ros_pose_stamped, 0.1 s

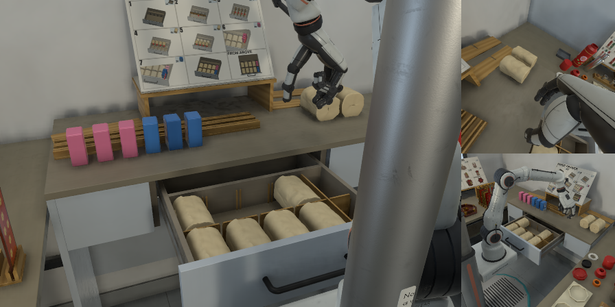R 636 -177 257, 15 24 -96, 0 -97 -25, 75, tips 21 18 177, 33 115 178, 9 115 178, -14 57 94, -31 55 84. Base. Camera -231 335 583, 85 -30 -44, -34 -94 -1
pose: {position: {x: 0.6357, y: -0.1770, z: 0.2566}, orientation: {x: -0.989, y: 0.007, z: -0.077, w: 0.124}}
gripper: {position: 0.0753}
thumb: {thumb_x: 0.0211, thumb_y: 0.0184, thumb_z: 0.1767}
index: {index_x: 0.0334, index_y: 0.1152, index_z: 0.1780}
middle: {middle_x: 0.0090, middle_y: 0.1149, middle_z: 0.1784}
ring: {ring_x: -0.0139, ring_y: 0.0571, ring_z: 0.0938}
little: {little_x: -0.0307, little_y: 0.0553, little_z: 0.0843}
base: {forward: 0.0000, left: 0.0000, turn_left: 0.000}

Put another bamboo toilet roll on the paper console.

pose: {position: {x: 0.6167, y: -0.1257, z: 0.2519}, orientation: {x: -0.989, y: 0.006, z: -0.063, w: 0.136}}
gripper: {position: 0.0760}
thumb: {thumb_x: 0.0208, thumb_y: 0.0180, thumb_z: 0.1767}
index: {index_x: 0.0337, index_y: 0.1159, index_z: 0.1780}
middle: {middle_x: 0.0090, middle_y: 0.1151, middle_z: 0.1786}
ring: {ring_x: -0.0140, ring_y: 0.0571, ring_z: 0.0941}
little: {little_x: -0.0304, little_y: 0.0553, little_z: 0.0843}
base: {forward: -0.0002, left: 0.0000, turn_left: 0.000}
